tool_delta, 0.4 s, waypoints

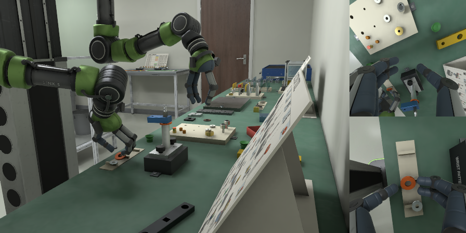R -172 289 799, 22 93 30, 90 -7 -43, 35, tips 0 -27 130, 12 25 130, -12 25 131. L 81 152 882, 0 100 0, 60 0 -80, 37, tips 0 27 145, 12 -26 146, -12 -27 147. Base. Camera 313, -1 23 97, 100 3 0

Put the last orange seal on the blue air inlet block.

R496499518502503501501t500500500i500499500m500500500 L500500500500500500501t500501500i500500500m500500500 B500500500
